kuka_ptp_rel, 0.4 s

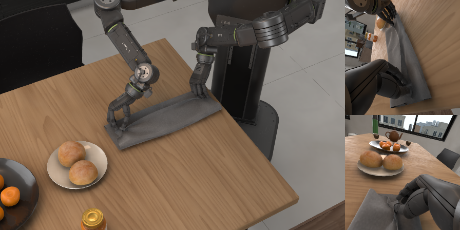R joints 85 59 -107 110 29 -75 144, 570 -320 28, 46 15 -87, 40 -91 5, 9, tips 13 28 104, 18 48 106, 3 50 105, -12 49 103, -24 52 93. L joints 108 -16 -118 117 64 -81 107, 332 -90 25, 9 36 -93, -91 40 7, 5, tips 13 -33 105, 17 -52 105, 3 -49 106, -11 -50 103, -25 -51 93. Torso joints 589. Camera 1754 118 1490, -65 -14 -74, -26 97 4

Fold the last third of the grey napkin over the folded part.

R: PTP_REL {A1 2.23, A2 2.30, A3 -0.01, A4 1.22, A5 2.60, A6 2.06, A7 -6.99}
R: GRIP(26.3)
R: SET_thumb({thumb_x 0.5, thumb_y -0.9, thumb_z 0.9})
R: SET_index({index_x 0.0, index_y 1.9, index_z 0.3})
R: SET_middle({middle_x -0.1, middle_y 1.2, middle_z -0.3})
R: SET_ring({ring_x 1.2, ring_y -0.6, ring_z -2.6})
R: SET_little({little_x 0.8, little_y 2.2, little_z -0.8})
L: PTP_REL {A1 0.70, A2 2.66, A3 1.73, A4 3.05, A5 -2.31, A6 2.09, A7 -1.95}
L: GRIP(26.7)
L: SET_thumb({thumb_x -0.1, thumb_y 3.5, thumb_z -1.1})
L: SET_middle({middle_x -0.1, middle_y -3.2, middle_z -1.9})
L: SET_ring({ring_x 1.2, ring_y -0.8, ring_z 0.3})
L: SET_little({little_x 0.5, little_y -2.1, little_z -0.7})
